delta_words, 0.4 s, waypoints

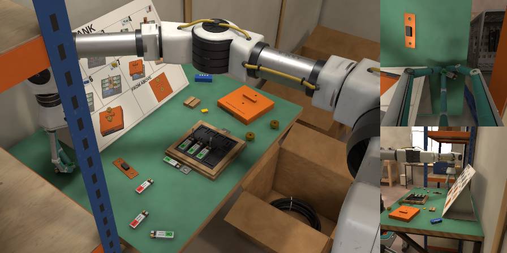R -300 712 666, 0 100 0, -93 0 -36, 13, tips 0 -11 198, 11 6 199, -13 7 199. Camera 1582, 0 66 75, 100 1 0

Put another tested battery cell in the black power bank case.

R right 32 up 40 near 15 ccw 1 close 13t500506498i484494495m516495494
